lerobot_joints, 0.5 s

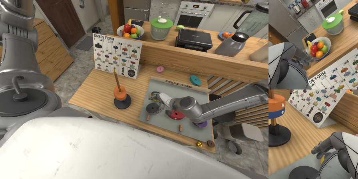R joints 82 48 -133 136 -19 -45 135, 369 -36 86, -19 28 -94, 83 56 0, 84, tips 11 2 134, 26 105 137, 7 101 135, -11 44 71. L joints 60 69 -8 120 77 -113 50, 569 362 524, 0 0 -100, -100 0 0, 104, tips 9 10 133, 25 -112 135, 7 -113 135, -11 -113 131. Torso joints 813. Base. Camera 120 22 656, 49 16 -86, 31 -95 0
{"right_j1.pos": 81.7, "right_j2.pos": 48.4, "right_j3.pos": -133.5, "right_j4.pos": 135.6, "right_j5.pos": -19.4, "right_j6.pos": -45.4, "right_j7.pos": 135.3, "right_grip.pos": 81, "right_thumb_x.pos": 10.7, "right_thumb_y.pos": 2.3, "right_thumb_z.pos": 134.1, "right_index_x.pos": 25.6, "right_index_y.pos": 105.1, "right_index_z.pos": 137.1, "right_middle_x.pos": 6.5, "right_middle_y.pos": 100.5, "right_middle_z.pos": 135.5, "right_ring_x.pos": -10.7, "right_ring_y.pos": 43.5, "right_ring_z.pos": 71.4, "left_j1.pos": 59.7, "left_j2.pos": 69.0, "left_j3.pos": -8.1, "left_j4.pos": 120.3, "left_j5.pos": 77.0, "left_j6.pos": -112.7, "left_j7.pos": 49.6, "left_grip.pos": 100, "left_thumb_x.pos": 8.8, "left_thumb_y.pos": 9.9, "left_thumb_z.pos": 133.1, "left_index_x.pos": 24.9, "left_index_y.pos": -112.5, "left_index_z.pos": 134.8, "left_middle_x.pos": 6.5, "left_middle_y.pos": -112.6, "left_middle_z.pos": 135.3, "left_ring_x.pos": -11.3, "left_ring_y.pos": -113.2, "left_ring_z.pos": 131.3, "t1.pos": 813.1, "forward.pos": 0.0, "left.pos": 0.0, "turn_left.pos": 0.0}

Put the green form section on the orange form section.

{"right_j1.pos": 72.8, "right_j2.pos": 47.1, "right_j3.pos": -130.0, "right_j4.pos": 129.2, "right_j5.pos": -21.5, "right_j6.pos": -44.2, "right_j7.pos": 132.0, "right_grip.pos": 87, "right_thumb_x.pos": 9.8, "right_thumb_y.pos": -2.0, "right_thumb_z.pos": 133.5, "right_index_x.pos": 25.6, "right_index_y.pos": 103.6, "right_index_z.pos": 135.0, "right_middle_x.pos": 6.5, "right_middle_y.pos": 103.6, "right_middle_z.pos": 135.4, "right_ring_x.pos": -11.0, "right_ring_y.pos": 43.5, "right_ring_z.pos": 70.5, "left_j1.pos": 60.0, "left_j2.pos": 69.0, "left_j3.pos": -8.2, "left_j4.pos": 120.2, "left_j5.pos": 77.1, "left_j6.pos": -112.9, "left_j7.pos": 49.5, "left_grip.pos": 100, "left_thumb_x.pos": 8.8, "left_thumb_y.pos": 9.9, "left_thumb_z.pos": 133.1, "left_index_x.pos": 24.9, "left_index_y.pos": -112.5, "left_index_z.pos": 134.8, "left_middle_x.pos": 6.5, "left_middle_y.pos": -112.6, "left_middle_z.pos": 135.3, "left_ring_x.pos": -11.3, "left_ring_y.pos": -113.2, "left_ring_z.pos": 131.3, "t1.pos": 811.7, "forward.pos": 0.0, "left.pos": 0.0, "turn_left.pos": 0.0}
